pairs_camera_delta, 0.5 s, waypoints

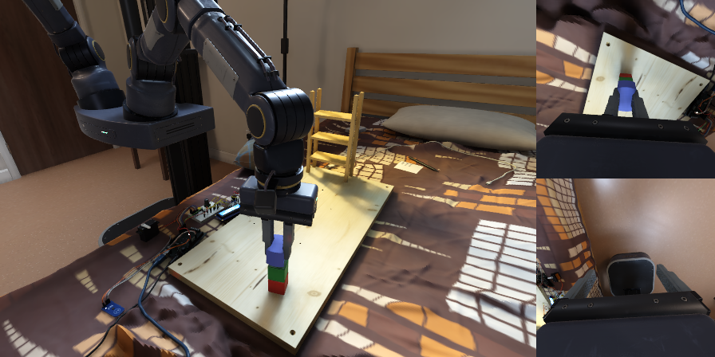R -691 -174 632, 1 89 45, -82 -25 51, 110. L 17 118 470, 1 89 45, -95 -13 27, 19. Camera 425, -1 -89 -45

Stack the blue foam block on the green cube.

R: position x=+0 y=+0 z=+0 rotation rx=-0.1 ry=+0.0 rz=+0.0 | L: position x=+0 y=+4 z=+2 rotation rx=-0.1 ry=+0.0 rz=+0.0 grip=-1
